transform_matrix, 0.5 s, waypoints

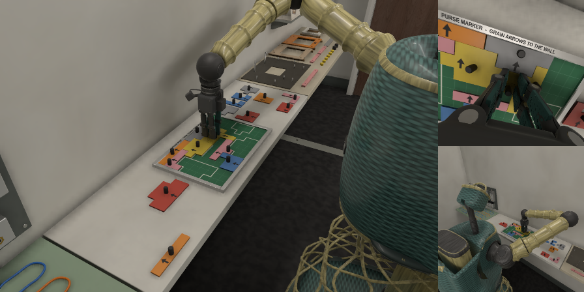R 631 -77 33, 0 0 -100, -12 -99 0, 21. Camera 242 836 657, 30 -76 -57, -93 -37 1
matrix: 0.993 -0.121 -0.003 0.631 -0.121 -0.993 0.001 -0.077 -0.003 -0.001 -1.000 0.033; gripper: 0.021

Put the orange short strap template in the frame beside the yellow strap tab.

matrix: 0.993 -0.119 -0.001 0.628 -0.119 -0.993 0.001 -0.061 -0.001 -0.001 -1.000 0.070; gripper: 0.028
